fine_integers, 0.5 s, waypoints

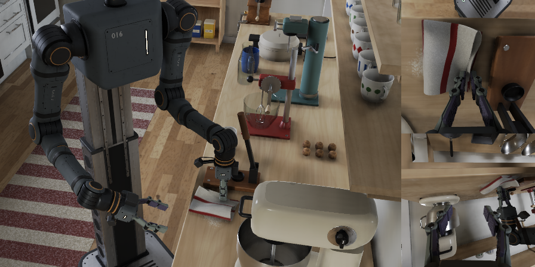R 446 -93 1005, 41 78 -48, -82 54 17, 70. L 397 180 928, 0 3 -100, -73 69 2, 10. Camera 1395 -634 2078, -67 48 -57, 57 82 1
44596,-9345,100531,-9315,19621,7698,6959,39651,17966,92755,-12413,28739,422,1017

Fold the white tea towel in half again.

44683,-9309,100507,-9319,19619,7691,6957,40077,17640,92756,-12396,28692,265,529
